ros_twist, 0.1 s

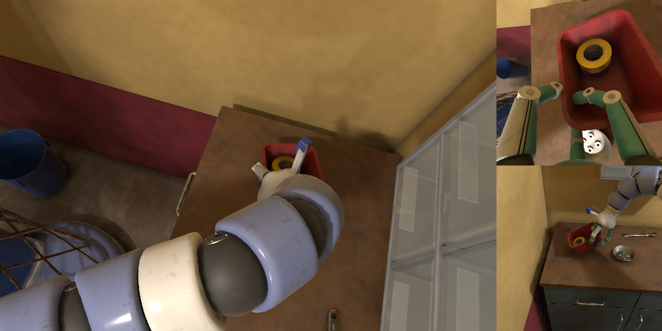R 681 360 111, -18 41 -89, 82 -43 -37, 22, tips 0 -27 147, -2 -1 134, -26 8 147. Camera 659 111 731, -6 41 -91, 96 28 7

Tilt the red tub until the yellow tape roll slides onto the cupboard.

twist: {linear: {x: -0.040, y: 0.028, z: 0.031}, angular: {x: -0.45, y: -0.25, z: 0.45}}
gripper: {position: 0.027}
thumb: {thumb_x: 0.000, thumb_y: 0.000, thumb_z: 0.000}
index: {index_x: 0.000, index_y: 0.000, index_z: 0.000}
middle: {middle_x: 0.000, middle_y: 0.000, middle_z: 0.000}
